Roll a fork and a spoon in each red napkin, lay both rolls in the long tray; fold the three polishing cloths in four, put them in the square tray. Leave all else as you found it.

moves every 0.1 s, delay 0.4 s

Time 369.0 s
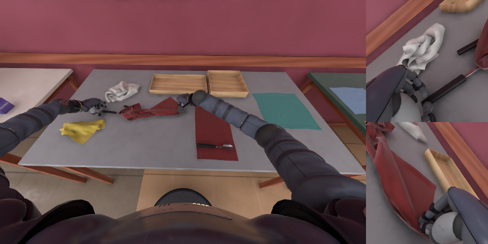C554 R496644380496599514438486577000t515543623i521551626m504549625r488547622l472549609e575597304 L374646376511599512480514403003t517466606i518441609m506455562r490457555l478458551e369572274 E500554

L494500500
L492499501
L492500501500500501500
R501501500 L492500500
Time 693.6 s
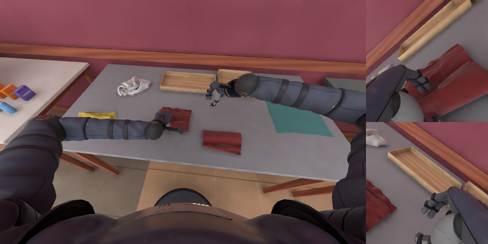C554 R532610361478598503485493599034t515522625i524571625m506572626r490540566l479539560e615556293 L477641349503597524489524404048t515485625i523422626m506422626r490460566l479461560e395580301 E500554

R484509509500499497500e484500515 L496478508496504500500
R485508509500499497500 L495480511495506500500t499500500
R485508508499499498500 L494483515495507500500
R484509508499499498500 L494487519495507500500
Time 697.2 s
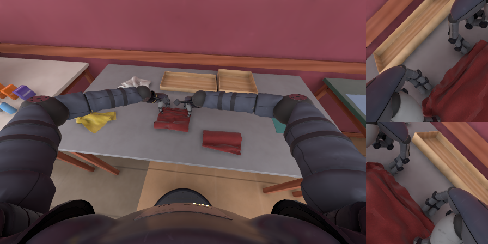C554 R505643374494600500480499598048t515516625i524578625m506579625r490540566l479539560e581572313 L469643380506600499458501409048t515485624i523422626m506422626r490460566l479461560e399568308 E500554

R501501498 L499501498
R501501496t500507500i500495500m500495500e502497500 L499501497t500495500i500505500m500506500
R500501496t500505500i500495500m500495500 L499501496t500495500i500506500m500506500
R500501496t500504500i500495500m500495500 L499501496t500496500m500506500
R500501496t500504500i500495500m500495500 L499501496t500496500i500506500m500506500
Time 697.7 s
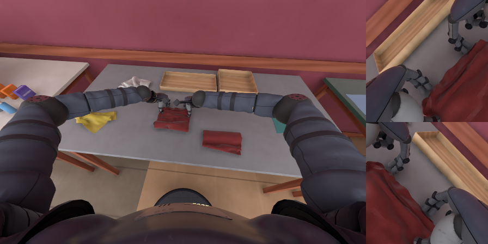C554 R505643374494600500480499598046t515517625i524577625m506578625r490540566l479539560e581572313 L469643380506600498458501409046t515484624i524423626m506423626r490460566l479461560e399568308 E500554

R500501496t500504500i500495500m500495500 L499501496t501496500i500506500m500506500
R500501495t501504500i500495500m500495500 L499501496t501496500i500506500m500506500
R500501496t501504500i500495500m500495500 L499501496t501496500i500506500m500506500
R500501498t500504500i500495500m500495500 Lt500496500i500506499m500506499
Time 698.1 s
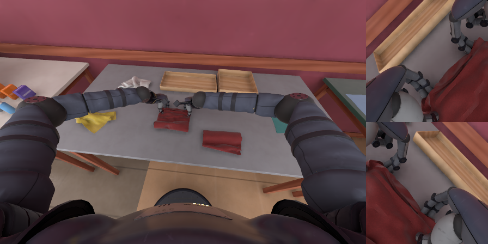C554 R505643373494600500480499598031t515525625i524570625m506570625r490540566l479539560e582571313 L469643378506600499458501409031t514478624i523431626m506432626r490460566l479461560e398568307 E500554

Rt500504500i500495500m500495500 L500501499t500496500i500506499m500506499
Rt500504500i500495500m500495500 Lt500496500i500505500m500505500
Rt500504500i500495500m500495500 Lt500496500i500504500m500505500
Rt500504500i500495500m500495500 Lt500496500i500504500m500505500
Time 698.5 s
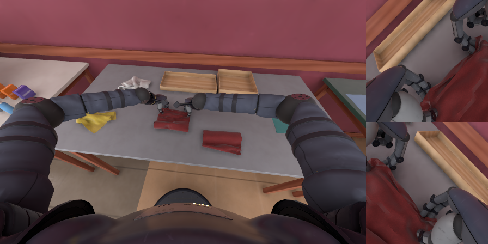C554 R505643371494600500480499598019t515530624i524564625m506564625r490540566l479539560e583571313 L468643377506600499458501409018t515472624i524438626m506439626r490460566l479461560e397568307 E500554

Rt500505500i499494500m500495500 Lt500495500i500505500m500505500
Rt500505500i499494500m500495500 Lt500495500i500505500m500505500
Rt500505500i500494500m500495500 Lt500494500i500506500m500505500
Rt500506500i500493499m500495500 Lt500493500i500506499
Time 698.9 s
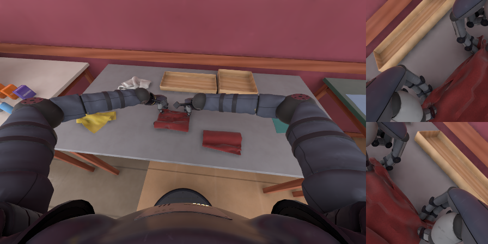C554 R505643371494600500480499598008t515535624i524558626m506558625r490540566l479539560e583571313 L468643376506600499458501409008t515468624i524444625m506446625r490460566l479461560e397568307 E500554

Rt500508499m500494499 Lt500496499i499503499m500502499
Rt500506498m500498499 Lt501490497i498505498m499505497r500500499l500500499
R500500499t500511496i498494498m500496497r500501499l500500499 L500501500t501485495i498507497m499507496r500500497l500500497
R500498498t501515494i497492497m499494496r500500497l500500497 L499498499t501484495i498507497m499508496l501500497
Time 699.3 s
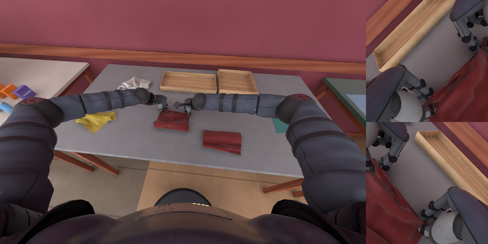C554 R505643371494600500480499598000t515538625i524553626m506553626r490540566l479539560e583571313 L468643376506600499458501409001t515466625i524449626m507451626r490460566l479461560e397568307 E500554

R500494498t501515495 L499494498r500500497
R500491498r500500497l501500497 L499491497r500500497l501499498
R500490497r500500497 L500490496500500500500l501500498
R500490497r500500497l501501498 L500490496r500500497l500500498
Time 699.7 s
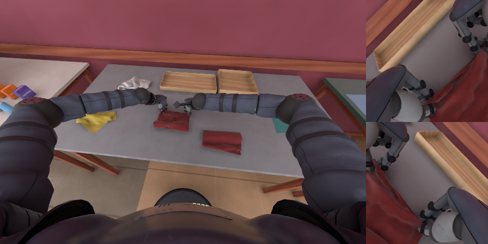C554 R505643370495600500480499598000t515538626i525551626m506552626r490540566l479539559e583571313 L468643376506600498458501409000t515465625i524451625m507451626r490460565l479461558e396568307 E500554

R500491498r500500497l500500498 L499490496499500500500l500500498
R500491498499500500500r500500497l500500498 L499490496r500499497l500500498
R499493497l500500498 L500492497l500499498
R500495498r500501498l500501498 L500494498
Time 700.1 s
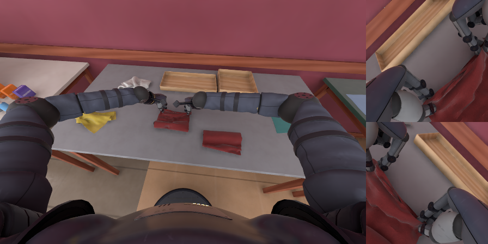C554 R505640369494600500480499598000t515539625i525550626m506552626r490540562l479540556e584570313 L468640375506600499458501409000t515464625i524451625m508451626r490460561l479460555e395567306 E500554

R500497499 L500497499r499499499l500499499
Rl500501499 Ll500499499
Rr499501499l500501499 Lr500499499
Lr500499499l500499499
